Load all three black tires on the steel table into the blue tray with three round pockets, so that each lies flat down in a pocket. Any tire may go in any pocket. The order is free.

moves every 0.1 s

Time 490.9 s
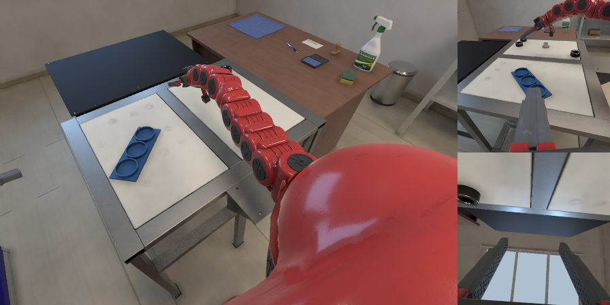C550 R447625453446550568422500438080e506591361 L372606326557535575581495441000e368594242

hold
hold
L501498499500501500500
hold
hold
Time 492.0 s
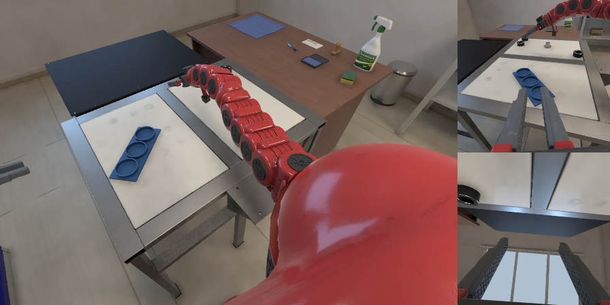C550 R447624453446550568422500438080e506591361 L373607333554536576582494444028e369589244

L509522575495482505500
L512527577494480505500
L515531576493479506500e534489549
L520535572493477505500
L523538568492476506500
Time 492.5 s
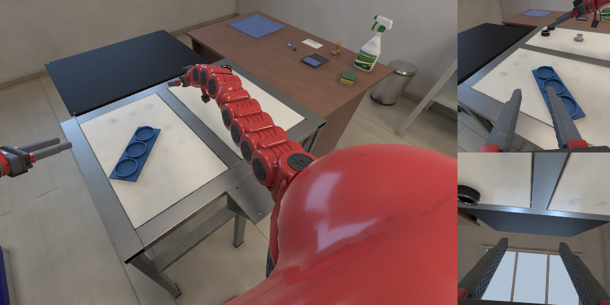C550 R447624453446550568422500438080e506591361 L377617360536545582592495462038e380584262

L529543563492475505500
L533547555491474505500
L537552545491473505500
L539555534490473504500
L536550523491476504500
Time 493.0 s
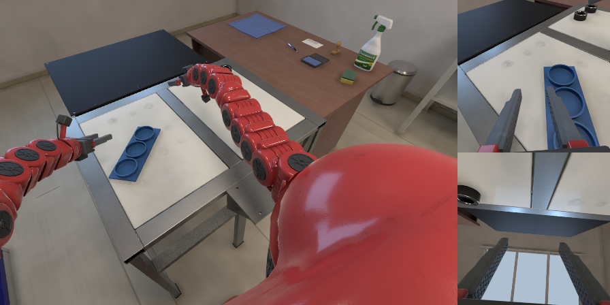C550 R447624453446550568422500438080e506590361 L391637385505556583600497496038e400580283

L530540513493480503500
L520526505495486503500
L512514501
hold
R499498498
